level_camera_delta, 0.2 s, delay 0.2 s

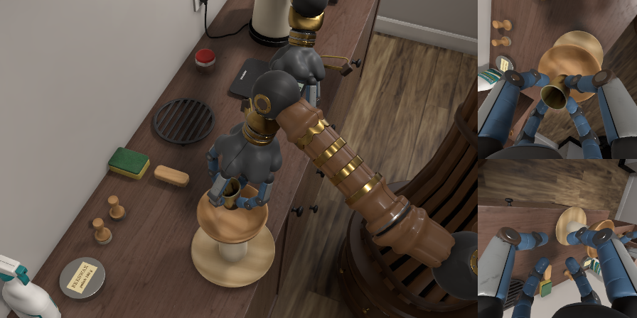R 112 922 827, -14 84 -53, -84 -38 -38, 52, tips 0 -36 179, 36 0 179, 0 36 179, -36 0 179. L -17 903 618, -28 96 -3, 63 21 75, 44, tips 0 31 178, 33 1 179, 0 -32 178, -30 0 178. Camera 1981, 0 79 61, 100 0 0

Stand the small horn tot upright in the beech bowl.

R500500500500500500501t500500500i500500500m500501500r499500500 L501517500500500500485t500494497i490500497m500510496r513500494
